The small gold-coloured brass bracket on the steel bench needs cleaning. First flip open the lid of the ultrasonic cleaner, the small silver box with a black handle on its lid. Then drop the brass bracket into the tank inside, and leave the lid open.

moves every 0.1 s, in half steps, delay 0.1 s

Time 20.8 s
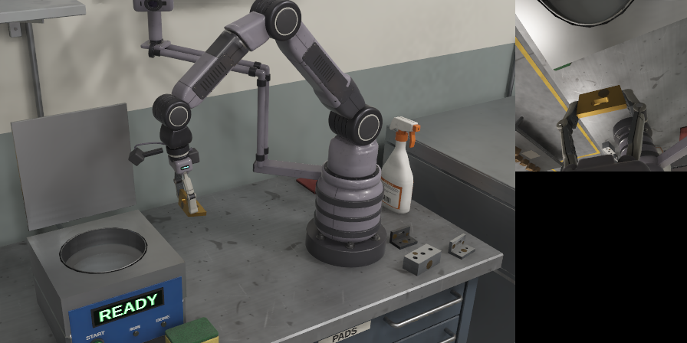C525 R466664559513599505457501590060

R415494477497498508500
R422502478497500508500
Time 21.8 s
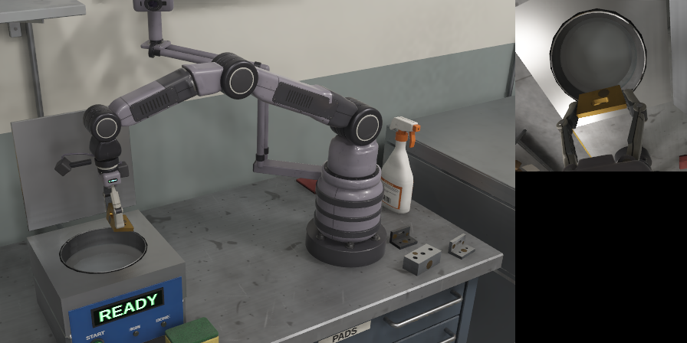C525 R432669549506600502456501590060

R479520492
R483520493
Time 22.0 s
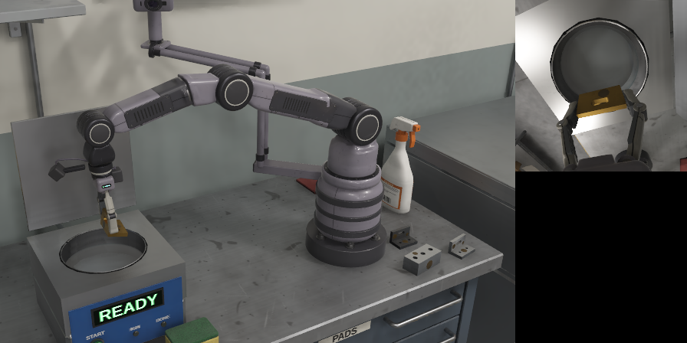C525 R429671548506600502456501590060

R491512496
hold
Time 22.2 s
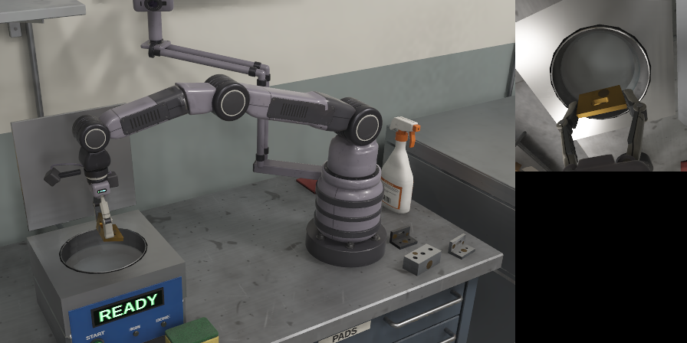C525 R427673547506600502456501590060

hold
R498510499
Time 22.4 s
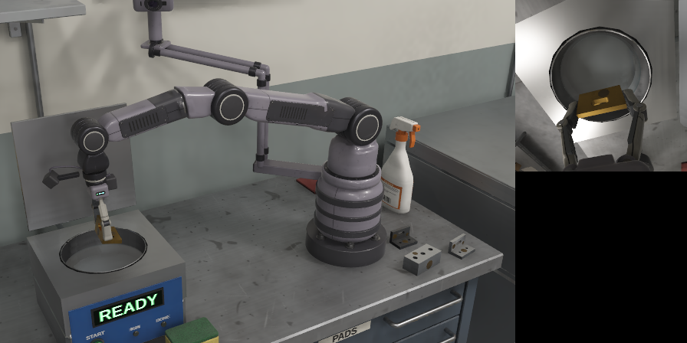C525 R427674547506600502456501590060

R498526499
R500538500
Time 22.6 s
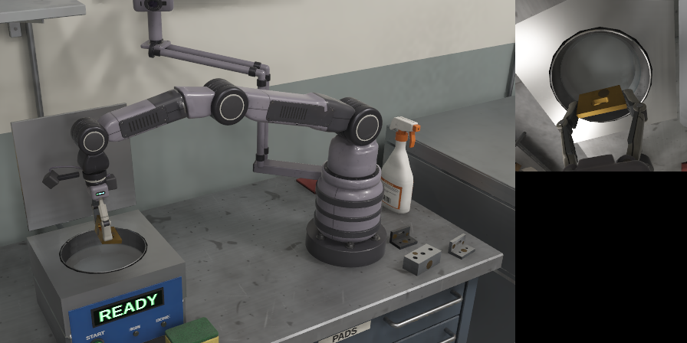C525 R427675547506600502456501590060

R500542500
R498544499
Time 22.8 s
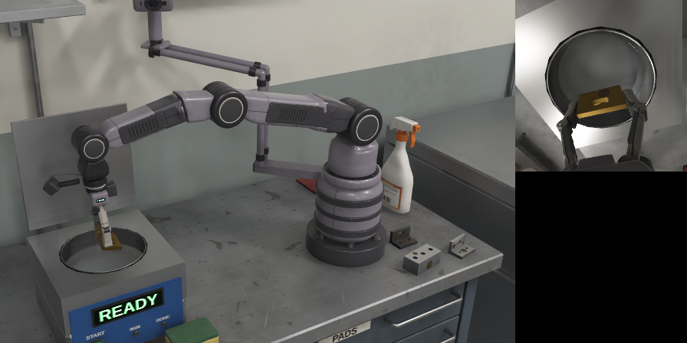C525 R427679547506600502456501590060

R497544500
R497540500
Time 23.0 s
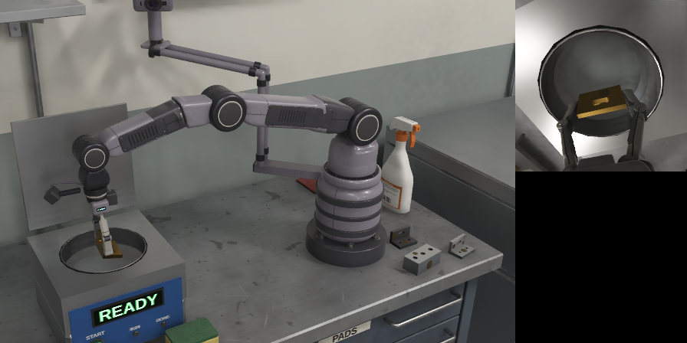C525 R426684546506600502456501590060

R497534500
R498524499
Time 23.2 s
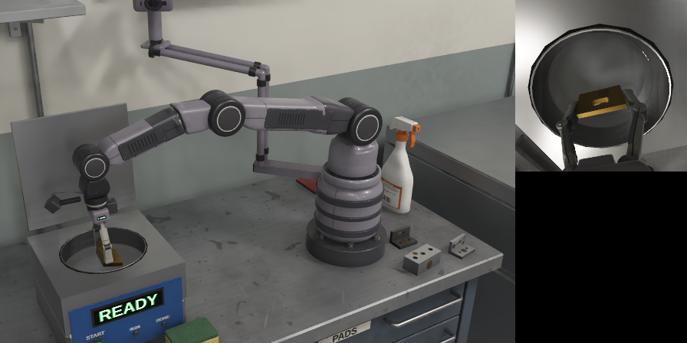C525 R426688546506600502456501590060

R500518500
hold
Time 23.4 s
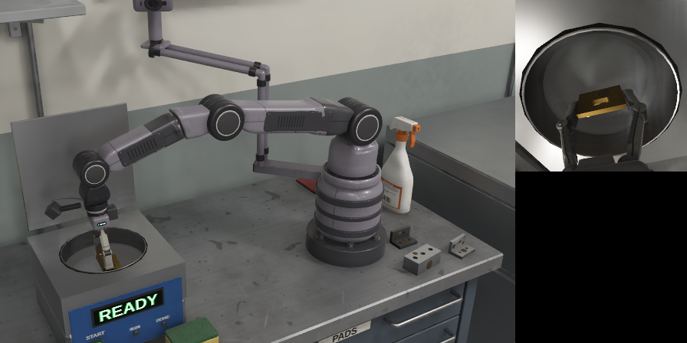C525 R426692546506600502456501590060

hold
hold
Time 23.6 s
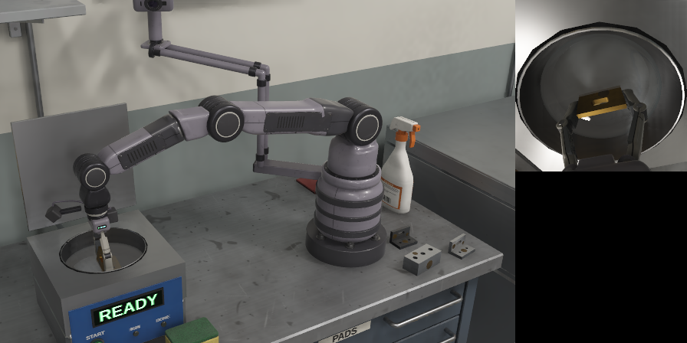C525 R426693546506600502456501590060

R500500500500498500518
hold
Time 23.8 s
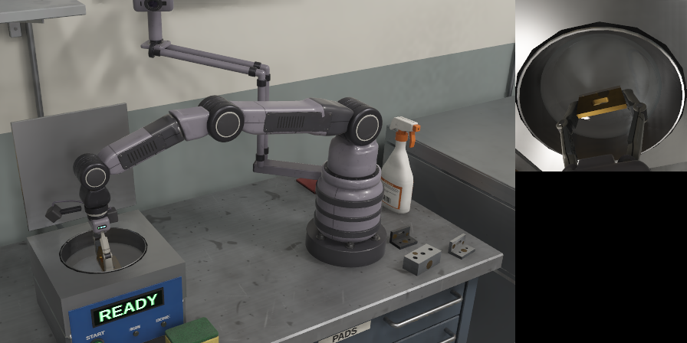C525 R426693546506600502456501590060

hold
hold
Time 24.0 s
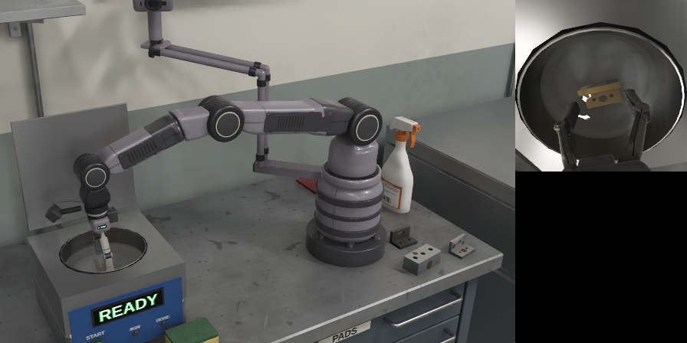C525 R426693546506600502455501589068

hold
hold
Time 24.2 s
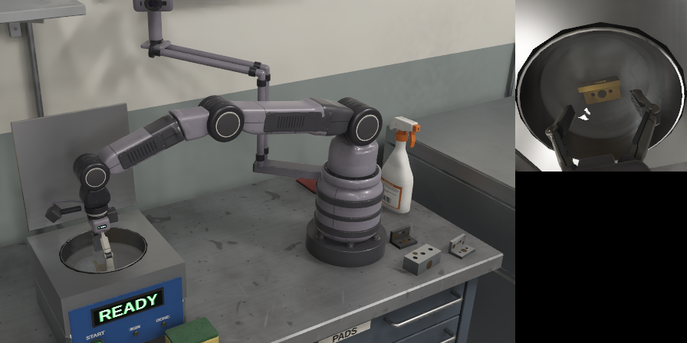C525 R426693546506600502455501589078

R502492501
R502480501
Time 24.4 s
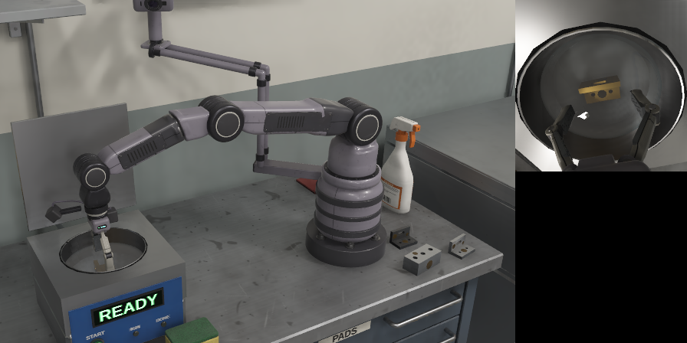C525 R426693546506600502455501589078

R503466502499500502503
R506458502
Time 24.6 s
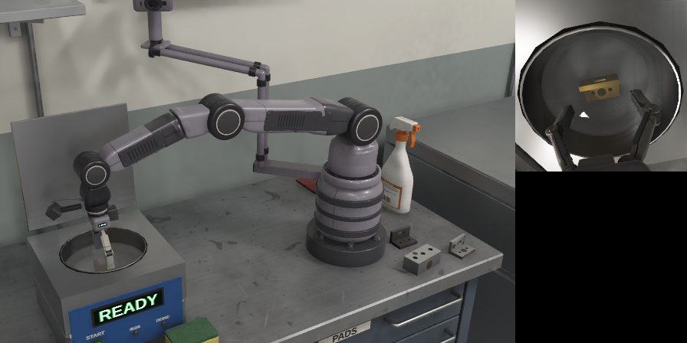C525 R426691547506600502455501589078

R509450502500502500505
R515442503
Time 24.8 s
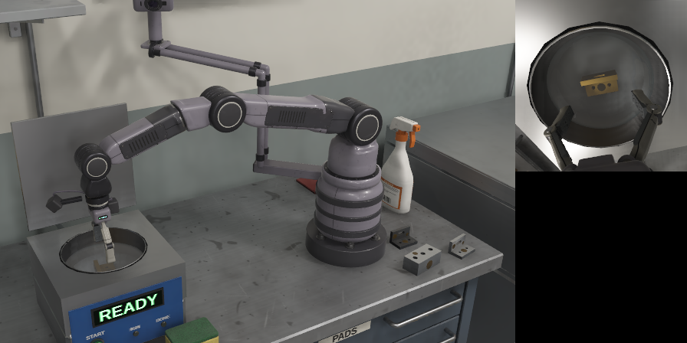C525 R427686547505600501455501589081

R521434505500500500503
R528426508
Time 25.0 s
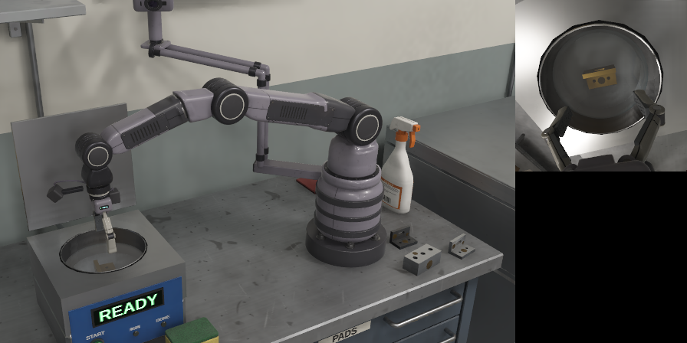C525 R428680547506600502456501590084

R536424512501500498504
R545424516
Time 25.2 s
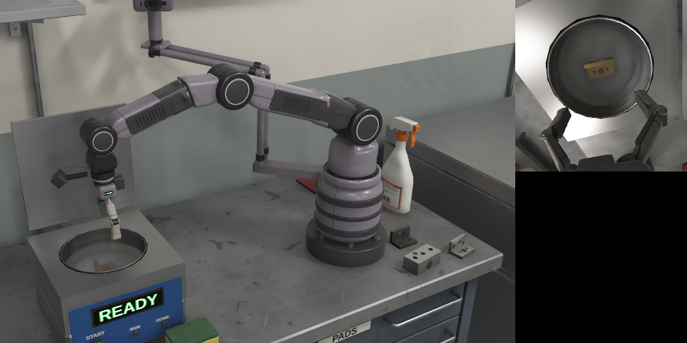C525 R431672548505600501455501589086

R554426517500500500503
R559432518
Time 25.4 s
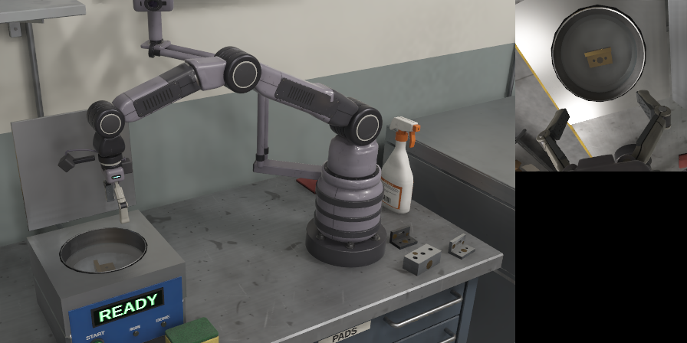C525 R436664550506600502455501590090

R559442518
R555452516
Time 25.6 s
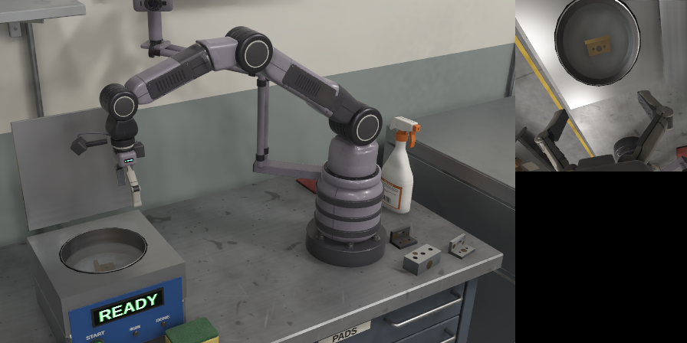C525 R442657552505600501455501590092

R549462514
R545472513
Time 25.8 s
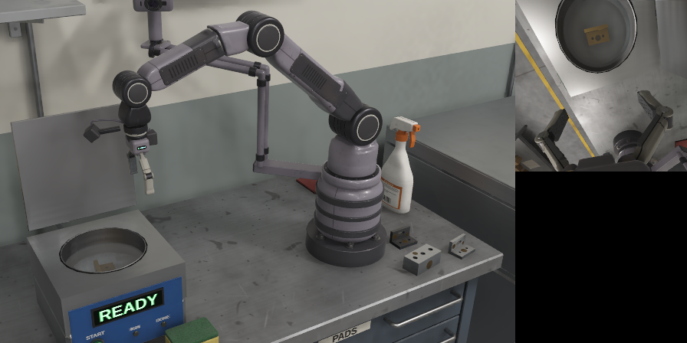C525 R448652553505600501455501590092

R539480511
R533484509
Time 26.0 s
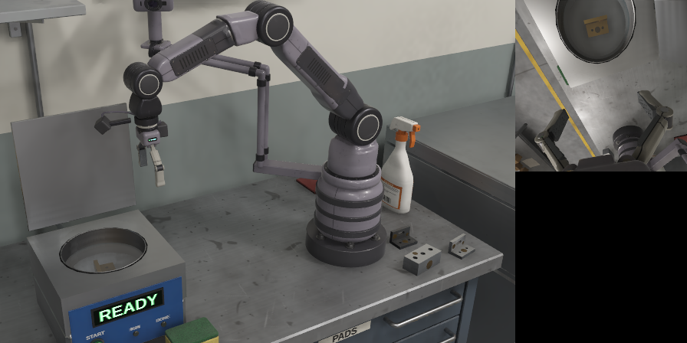C525 R453648555505600501455501589092

R524490508
hold
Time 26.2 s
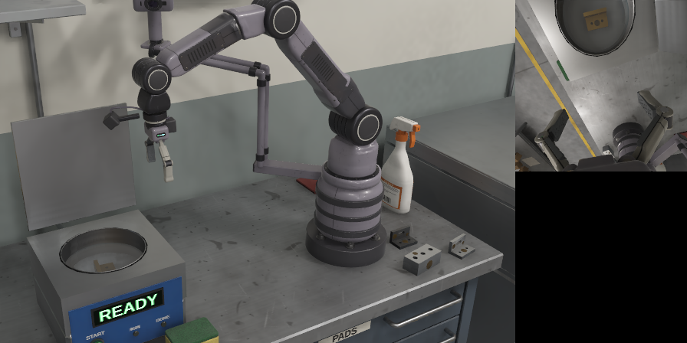C525 R457647556505600502455501589092

hold
R500500500
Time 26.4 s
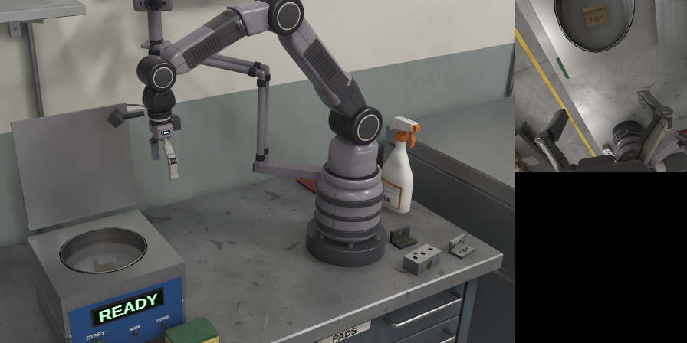C525 R458646556505600502455501590092

hold
hold
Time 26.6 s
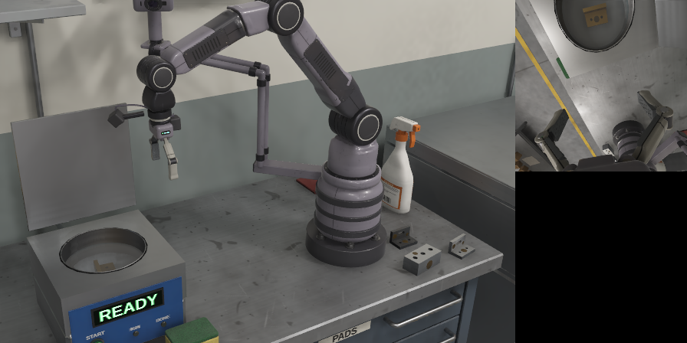C525 R458646556505600502455501590092

hold
hold
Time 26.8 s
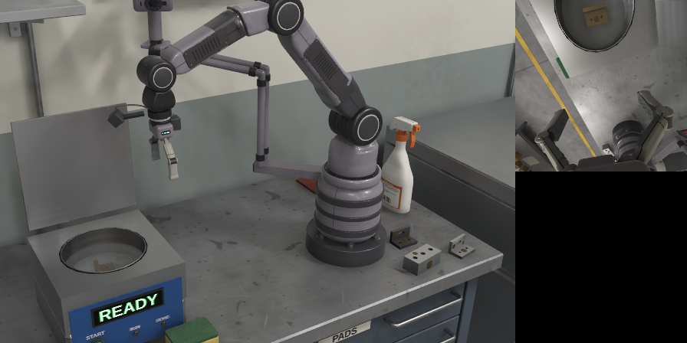C525 R458646556506600502455501590092

hold
hold
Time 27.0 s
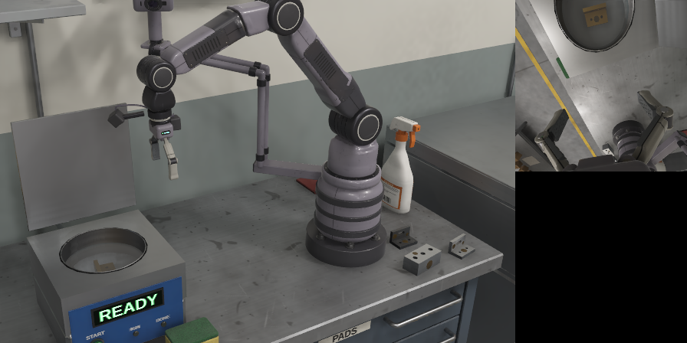C525 R458646556506600502455501590092

hold
hold
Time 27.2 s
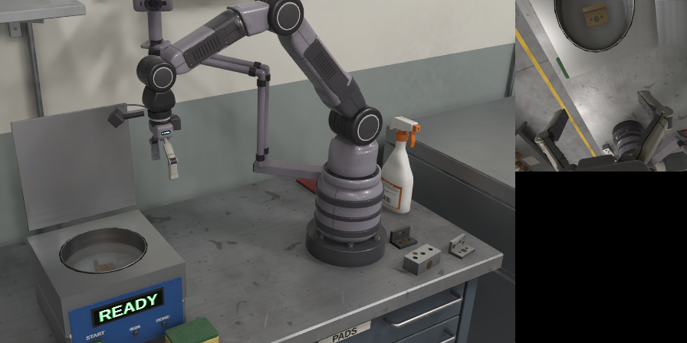C525 R458646556506600502455501590092

done
